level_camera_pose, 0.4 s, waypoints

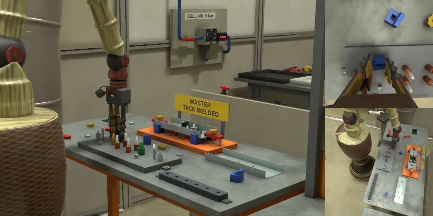R -162 488 1862, 0 100 0, 66 0 -75, 28. Base. Camera 530, 0 20 98, 100 0 0
R460622716500600500566500425028 B500500500

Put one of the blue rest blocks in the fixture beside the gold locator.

R460622716499600500566500425042 B500501500
